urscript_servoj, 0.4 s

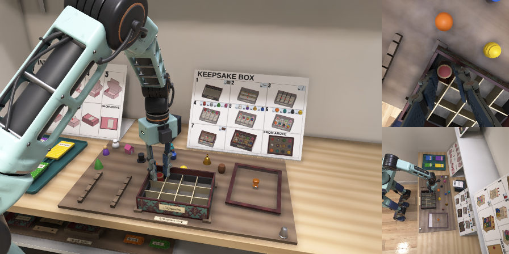R joints 28 41 32 100 -29 47 -38, 533 -38 64, 0 0 -100, 83 -56 0, 31. Torso joints 355. Base. Camera -121 -385 626, 82 31 -48, 36 -93 2
servoj([0.4862, 0.7172, 0.5560, 1.7528, -0.4986, 0.8201, -0.6639])
rq_move(198)
set_torso([0.355])
set_base([0.000, 0.000, 0.0000])

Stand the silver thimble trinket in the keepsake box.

servoj([0.5507, 0.6336, 0.5787, 1.7428, -0.4309, 0.8970, -0.6885])
rq_move(204)
set_base([0.000, 0.000, -0.0001])
